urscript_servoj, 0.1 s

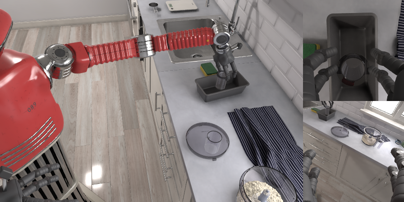R joints 42 25 -5 138 77 -91 76, 419 -81 326, 41 83 -39, 91 -31 29, 126, tips 18 -74 147, 18 74 147, -18 74 147, -18 -74 147. L joints 65 68 -35 43 -126 84 -71, 482 823 130, 20 27 -94, 79 -61 0, 56, tips 18 36 146, 18 -36 147, -18 -37 147, -18 36 146. Torso joints 485. Camera 762 -193 922, -41 57 -71, 81 58 0
servoj([0.7295, 0.4325, -0.0862, 2.4038, 1.3490, -1.5865, 1.3251]) # right
rq_move(0) # right
set_thumb([0.018, -0.074, 0.147]) # right
set_index([0.018, 0.074, 0.147]) # right
set_middle([-0.018, 0.074, 0.147]) # right
set_ring([-0.018, -0.074, 0.147]) # right
servoj([1.1393, 1.1785, -0.6074, 0.7500, -2.2034, 1.4585, -1.2350]) # left
rq_move(142) # left
set_thumb([0.018, 0.036, 0.146]) # left
set_index([0.018, -0.036, 0.147]) # left
set_middle([-0.018, -0.037, 0.147]) # left
set_ring([-0.018, 0.036, 0.146]) # left
set_torso([0.485])

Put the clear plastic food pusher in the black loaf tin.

servoj([0.7315, 0.4328, -0.0854, 2.4046, 1.3504, -1.5876, 1.3272]) # right
servoj([1.0651, 1.1757, -0.5737, 0.7582, -2.1907, 1.4190, -1.2249]) # left
rq_move(141) # left
set_middle([-0.018, -0.024, 0.145]) # left
set_ring([-0.018, 0.024, 0.144]) # left
